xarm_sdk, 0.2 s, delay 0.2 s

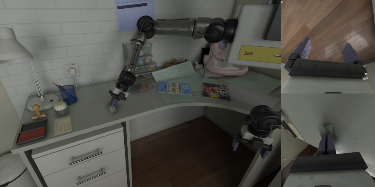R 357 -697 772, 42 -36 -83, -63 54 -56, 3. L 379 -7 731, 0 0 -100, 0 100 0, 94. Camera 978 -250 1263, -80 -35 -49, -40 92 0
right.set_servo_cartesian([357.0, -696.8, 772.4, -146.2, -0.2, -130.4])
right.set_gripper_position(27)
left.set_servo_cartesian([379.5, -6.7, 731.4, -180.0, 0.0, -180.0])
left.set_gripper_position(850)

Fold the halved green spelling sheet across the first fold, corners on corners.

right.set_servo_cartesian([357.3, -696.0, 768.1, -139.9, -0.1, -130.3])
right.set_gripper_position(0)
left.set_servo_cartesian([379.4, -6.5, 731.4, -180.0, 0.0, -179.9])
